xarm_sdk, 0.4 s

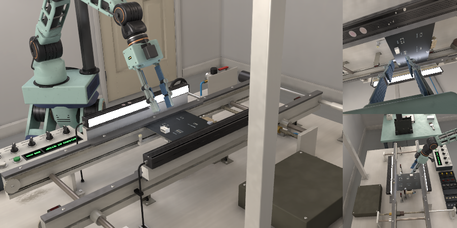R 534 530 218, 36 35 -87, -71 71 0, 40. Camera 1721 692 732, -90 -10 -42, -9 99 -4
arm.set_servo_cartesian([534.3, 530.0, 218.1, -179.8, 30.0, -135.0])
arm.set_gripper_position(247)

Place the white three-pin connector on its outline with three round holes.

arm.set_servo_cartesian([535.8, 531.6, 209.8, -179.8, 30.2, -135.0])
